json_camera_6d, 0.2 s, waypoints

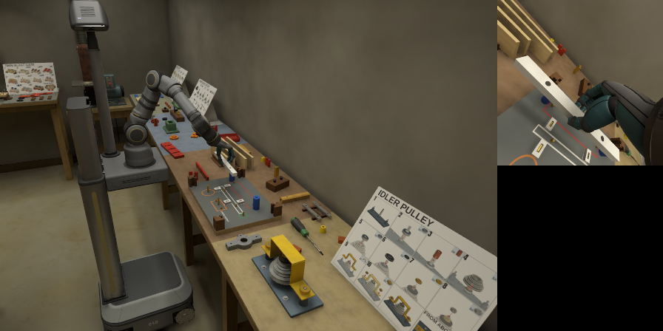R -105 -18 1490, -1 91 42, 91 -16 37, 15, tips 12 25 104, 17 53 105, 3 53 106. Base. Camera 765, 2 -91 -42
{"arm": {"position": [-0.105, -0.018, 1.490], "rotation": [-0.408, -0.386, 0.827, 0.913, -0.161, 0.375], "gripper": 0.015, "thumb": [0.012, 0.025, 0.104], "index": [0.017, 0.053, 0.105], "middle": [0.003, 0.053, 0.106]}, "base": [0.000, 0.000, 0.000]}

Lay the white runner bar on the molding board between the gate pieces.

{"arm": {"position": [-0.088, 0.014, 1.437], "rotation": [-0.401, -0.381, 0.833, 0.916, -0.162, 0.367], "gripper": 0.001, "thumb": [0.012, 0.036, 0.101], "index": [0.017, 0.047, 0.103], "middle": [0.004, 0.048, 0.104]}, "base": [0.000, 0.000, -0.001]}
